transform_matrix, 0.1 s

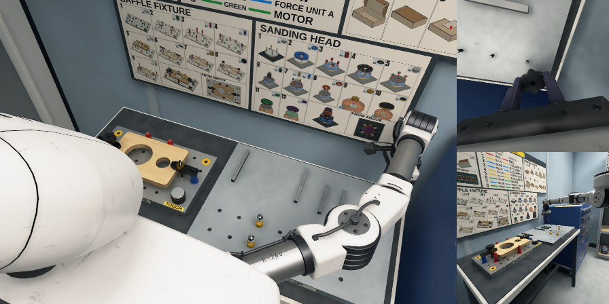R 829 -366 77, 0 -1 -100, 92 39 0, 37. Base. Camera 97 -208 887, 62 27 -74, 39 -92 0
matrix: -0.392 0.920 0.004 0.829 0.920 0.392 -0.007 -0.366 -0.008 0.001 -1.000 0.077; gripper: 0.037
base: 0.000 0.000 0.000

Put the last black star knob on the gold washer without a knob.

matrix: -0.499 0.866 0.002 0.823 0.866 0.499 -0.003 -0.342 -0.003 0.001 -1.000 0.117; gripper: 0.025
